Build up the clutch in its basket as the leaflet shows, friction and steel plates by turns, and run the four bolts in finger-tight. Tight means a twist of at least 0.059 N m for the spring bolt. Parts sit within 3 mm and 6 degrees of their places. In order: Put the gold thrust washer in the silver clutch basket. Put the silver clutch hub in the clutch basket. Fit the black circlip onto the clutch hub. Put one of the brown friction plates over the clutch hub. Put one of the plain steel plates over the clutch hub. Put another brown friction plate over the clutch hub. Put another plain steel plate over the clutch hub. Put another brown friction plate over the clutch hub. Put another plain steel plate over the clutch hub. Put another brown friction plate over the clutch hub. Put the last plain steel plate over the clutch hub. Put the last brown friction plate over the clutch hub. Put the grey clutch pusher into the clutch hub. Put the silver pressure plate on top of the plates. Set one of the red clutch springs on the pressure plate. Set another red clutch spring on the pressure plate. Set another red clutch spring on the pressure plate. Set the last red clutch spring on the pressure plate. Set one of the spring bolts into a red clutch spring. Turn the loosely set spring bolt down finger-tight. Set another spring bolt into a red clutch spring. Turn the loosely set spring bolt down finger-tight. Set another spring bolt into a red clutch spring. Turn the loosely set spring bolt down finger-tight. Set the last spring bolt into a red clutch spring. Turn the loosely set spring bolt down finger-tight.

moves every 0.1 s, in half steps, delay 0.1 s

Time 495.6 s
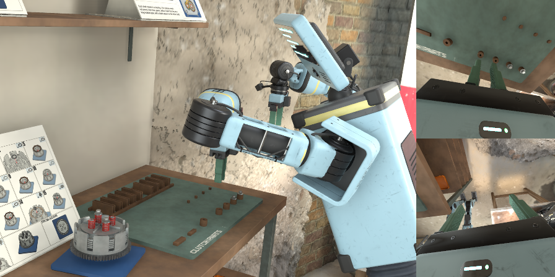C514 R572606750500600500537500593100e644573767 L516624630499600499531501595022e500565555

L547518563500468500500
L541520557500470500500
L529524543502476500500
L519530530502482500500e499504538
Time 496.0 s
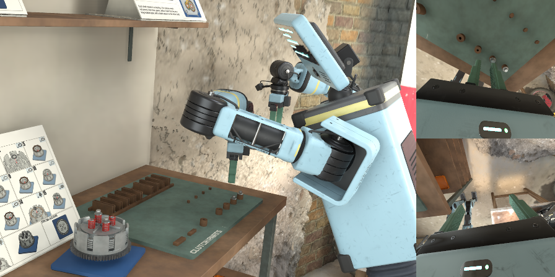C514 R572606750500600500537500593100e644573767 L527629645499600499505501600022e498563573

L512532518500486500500
L508530514500490500500
L504522510500494500500
L502514506502496500500
